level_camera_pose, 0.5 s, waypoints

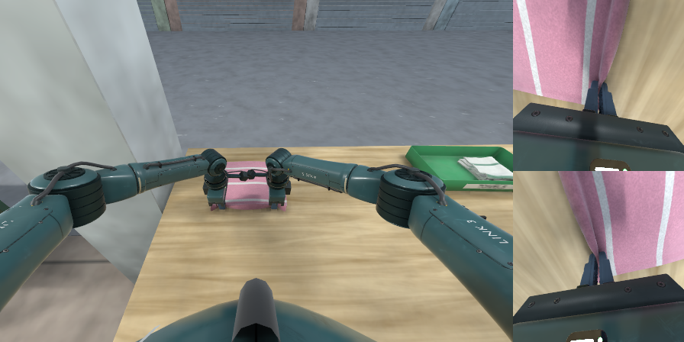R 62 568 455, -1 100 8, 3 -8 100, 6. L -120 567 453, 1 100 8, -3 9 -100, 4. Base. Head 0 42. Camera 1382, 0 67 74, 100 0 0
R516642364499600508503492600006 L470642363501600508497509400004 B500500500 E500500

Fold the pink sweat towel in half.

R515641362499600508503492600000 L470641361501600508497508400000
